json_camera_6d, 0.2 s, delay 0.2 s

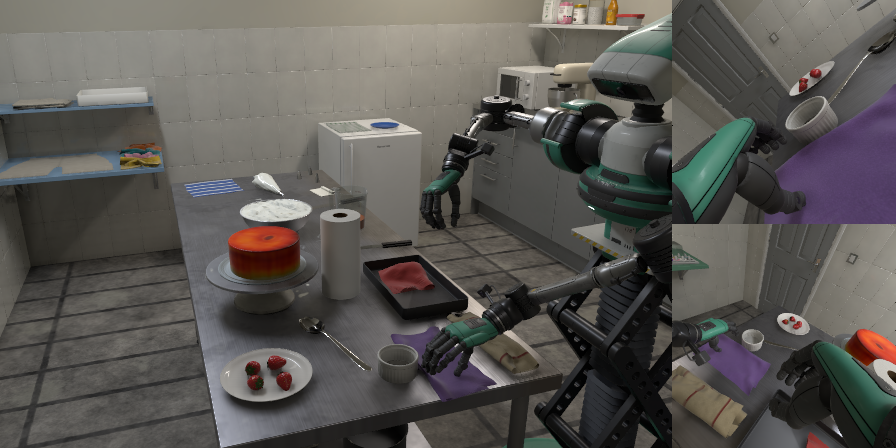R 280 -3 1477, 13 99 1, -84 11 -53, 26, tips 15 26 124, 21 67 125, 4 67 125, -12 68 122, -28 70 109. L 230 308 1263, -38 91 18, 86 28 42, 69, tips 15 -5 124, 21 -89 125, 4 -89 125, -13 -90 121, -28 -91 108. Base. Camera 1594, -1 -94 -34
{"right": {"position": [0.280, -0.003, 1.477], "rotation": [0.525, -0.064, -0.849, -0.841, 0.114, -0.529], "gripper": 0.026, "thumb": [0.015, 0.026, 0.124], "index": [0.021, 0.067, 0.125], "middle": [0.004, 0.067, 0.125], "ring": [-0.012, 0.068, 0.122], "little": [-0.028, 0.070, 0.109]}, "left": {"position": [0.230, 0.308, 1.263], "rotation": [-0.332, -0.315, 0.889, 0.862, 0.281, 0.421], "gripper": 0.069, "thumb": [0.015, -0.005, 0.124], "index": [0.021, -0.089, 0.125], "middle": [0.004, -0.089, 0.125], "ring": [-0.013, -0.090, 0.121], "little": [-0.028, -0.091, 0.108]}, "base": [0.000, 0.000, 0.000]}

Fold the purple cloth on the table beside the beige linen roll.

{"right": {"position": [0.280, -0.003, 1.477], "rotation": [0.525, -0.064, -0.849, -0.841, 0.114, -0.529], "gripper": 0.026, "thumb": [0.015, 0.026, 0.125], "index": [0.021, 0.067, 0.125], "middle": [0.005, 0.068, 0.125], "ring": [-0.012, 0.068, 0.122], "little": [-0.028, 0.070, 0.109]}, "left": {"position": [0.240, 0.314, 1.250], "rotation": [-0.332, -0.314, 0.890, 0.862, 0.281, 0.421], "gripper": 0.070, "thumb": [0.015, -0.004, 0.124], "index": [0.021, -0.089, 0.125], "middle": [0.004, -0.089, 0.125], "ring": [-0.013, -0.090, 0.121], "little": [-0.028, -0.091, 0.108]}, "base": [0.000, 0.000, 0.000]}
